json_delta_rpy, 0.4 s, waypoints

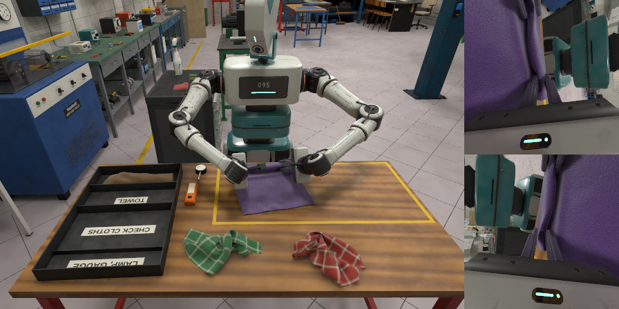R 328 -85 854, -84 12 -53, 54 7 -84, 22. L 306 79 855, -78 -32 -53, -54 -7 84, 20. Base. Camera 1299 -106 1535, -85 -2 -53, -1 100 -2

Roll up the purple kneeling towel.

{"right": {"position": {"x": 7.2, "y": -61.1, "z": 4.1}, "rotation": {"roll": -0.2, "pitch": -0.7, "yaw": -0.1}, "grip": 0.18}, "left": {"position": {"x": -5.8, "y": 62.1, "z": 2.0}, "rotation": {"roll": 0.5, "pitch": -0.4, "yaw": -0.4}, "grip": 0.19}}
